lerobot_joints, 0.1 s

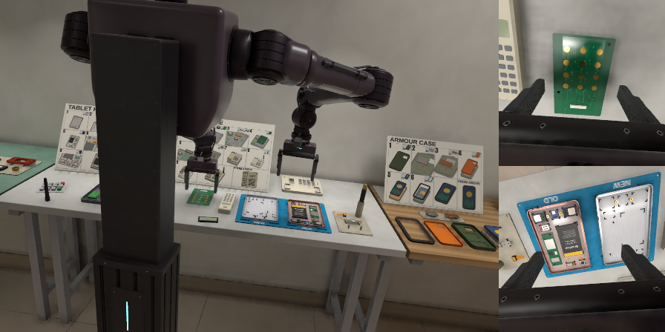R joints 68 64 -86 99 -77 -12 124, 441 -325 952, 0 0 -100, 0 100 0, 110. L joints 69 8 -110 64 -61 -9 153, 477 32 823, 0 0 -100, -10 99 0, 103. Torso joints 859. Base. Camera -749 -330 1400, 93 14 -34, 18 -98 9
{"right_j1.pos": 68.4, "right_j2.pos": 63.7, "right_j3.pos": -85.5, "right_j4.pos": 99.3, "right_j5.pos": -76.6, "right_j6.pos": -11.8, "right_j7.pos": 123.9, "right_grip.pos": 100, "left_j1.pos": 69.4, "left_j2.pos": 8.4, "left_j3.pos": -109.6, "left_j4.pos": 64.3, "left_j5.pos": -60.9, "left_j6.pos": -9.3, "left_j7.pos": 153.0, "left_grip.pos": 94, "t1.pos": 859.1, "forward.pos": 0.0, "left.pos": 0.0, "turn_left.pos": 0.0}

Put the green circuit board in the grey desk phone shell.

{"right_j1.pos": 68.4, "right_j2.pos": 63.7, "right_j3.pos": -85.5, "right_j4.pos": 99.3, "right_j5.pos": -76.6, "right_j6.pos": -11.8, "right_j7.pos": 123.9, "right_grip.pos": 100, "left_j1.pos": 68.7, "left_j2.pos": 7.6, "left_j3.pos": -109.8, "left_j4.pos": 62.6, "left_j5.pos": -60.1, "left_j6.pos": -9.2, "left_j7.pos": 152.3, "left_grip.pos": 94, "t1.pos": 859.2, "forward.pos": 0.1, "left.pos": 0.0, "turn_left.pos": 0.0}
